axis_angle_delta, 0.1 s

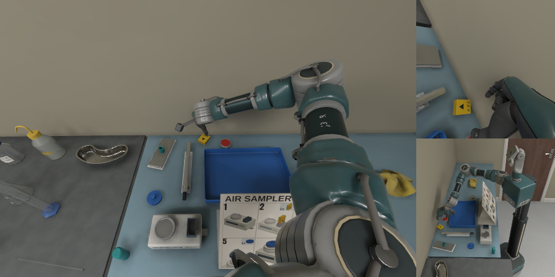R 599 -318 968, 0 -25 -97, 99 -12 3, 45, tips 15 6 124, 15 87 126, 6 44 74, -10 41 66, -21 39 59. Base. Camera 120 -46 1535, 55 -35 -76, -53 -85 0

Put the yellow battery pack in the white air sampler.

position: 0.4 -0.3 -2.2; rotation: -0.62 -0.06 0.78 10.2; thumb: 0.0 0.0 0.0; index: 0.0 0.0 0.0; middle: 0.0 0.0 0.0; ring: 0.0 0.0 0.0; little: 0.0 0.0 0.0
